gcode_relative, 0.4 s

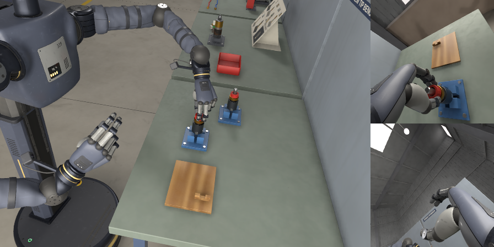R 428 -203 305, 10 95 30, 68 -28 67, 62, tips 15 8 124, 23 85 125, 6 85 125, -10 40 66, -22 39 59. L 585 167 127, 0 1 -100, -56 83 1, 26, tips 16 -26 124, 23 -66 125, 6 -68 126, -10 -41 57, -22 -41 51. Base. Camera 774 -728 797, -20 76 -62, 94 32 8

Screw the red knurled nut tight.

T1 G91 G1 X0.0 Y0.0 Z0.0 A0.0 B0.0 C0.0 S62.3
T2 G91 G1 X0.2 Y1.9 Z0.0 A0.0 B-0.2 C-38.0 S11.0
T2 M100 (thumb) -0.9 2.6 0.7
T2 M100 (index) 0.1 -1.1 0.3
T2 M100 (middle) -0.1 -1.0 0.0
T2 M100 (ring) 0.1 -1.4 -0.9
